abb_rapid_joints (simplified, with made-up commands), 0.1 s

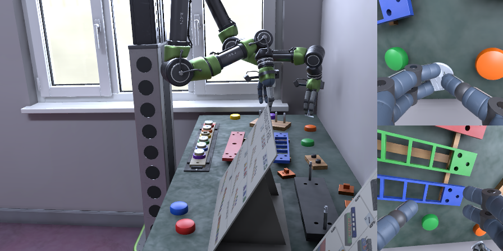R joints -25 -14 123 -30 -109 -87, 355 -118 182, 2 22 -97, -24 95 21, 49, tips 0 -34 146, 12 33 146, -12 32 146. L joints -19 20 71 -20 -92 -93, 545 50 101, -16 -31 -94, 32 88 -35, 3, tips 0 10 143, 12 -8 144, -12 -13 146. Torso joints 708. Base. Camera 278 -1612 557, -15 94 -29, 99 14 -5
T_ROB_R: MoveAbsJ [-25.3,-14.1,123.5,-29.7,-109.2,-87.0], v10, fine, tool0;
T_ROB_R: g_MoveTo 49.4;
T_ROB_R: Set_thumb [0.0,-33.7,145.6];
T_ROB_R: Set_index [11.5,33.1,146.2];
T_ROB_R: Set_middle [-11.5,32.4,146.4];
T_ROB_L: MoveAbsJ [-18.9,19.5,71.1,-19.7,-91.8,-92.9], v10, fine, tool0;
T_ROB_L: g_MoveTo 3.1;
T_ROB_L: Set_thumb [0.0,9.6,143.4];
T_ROB_L: Set_index [11.5,-8.3,144.4];
T_ROB_L: Set_middle [-11.5,-12.9,145.9];
Set_torso [708.2];
Set_base [0.0,0.0,0.0];

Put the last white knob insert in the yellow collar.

T_ROB_R: MoveAbsJ [-13.2,-10.8,114.0,-2.9,-107.0,-82.0], v1500, fine, tool0;
T_ROB_R: g_MoveTo 49.7;
T_ROB_R: Set_thumb [0.0,-33.8,145.2];
T_ROB_R: Set_index [11.5,33.3,146.2];
T_ROB_R: Set_middle [-11.5,32.6,146.3];
T_ROB_L: MoveAbsJ [-13.3,16.9,70.2,4.4,-88.2,-108.5], v1000, fine, tool0;
T_ROB_L: g_MoveTo 0.0;
T_ROB_L: Set_thumb [0.0,1.5,140.1];
T_ROB_L: Set_index [11.5,-4.8,143.1];
T_ROB_L: Set_middle [-11.5,-1.1,141.0];
Set_base [-0.1,0.0,0.0];
